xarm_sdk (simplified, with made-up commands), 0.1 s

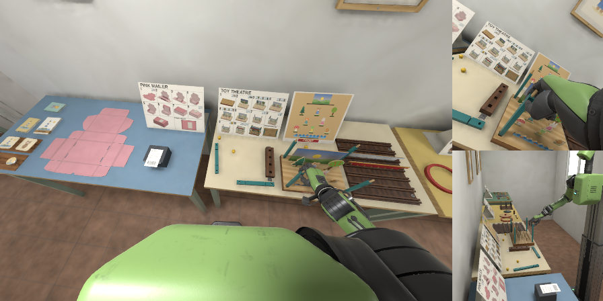R 361 -330 1010, 23 3 -97, 96 -14 22, 15, tips 20 61 115, 22 82 126, 4 98 125, -9 33 67. Base. Camera 117 2 1658, 51 2 -86, 3 -100 0
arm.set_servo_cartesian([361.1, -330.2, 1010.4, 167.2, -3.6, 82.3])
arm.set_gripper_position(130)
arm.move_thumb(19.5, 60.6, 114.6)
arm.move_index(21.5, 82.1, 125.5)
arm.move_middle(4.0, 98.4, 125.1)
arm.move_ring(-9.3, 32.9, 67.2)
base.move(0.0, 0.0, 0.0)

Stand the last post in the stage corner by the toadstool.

arm.set_servo_cartesian([361.0, -329.8, 1006.0, 167.2, -3.6, 82.3])
arm.set_gripper_position(1)
arm.move_thumb(23.0, 75.4, 103.3)
arm.move_index(20.5, 67.9, 124.3)
arm.move_middle(4.1, 99.0, 125.5)
arm.move_ring(-9.2, 32.9, 67.2)
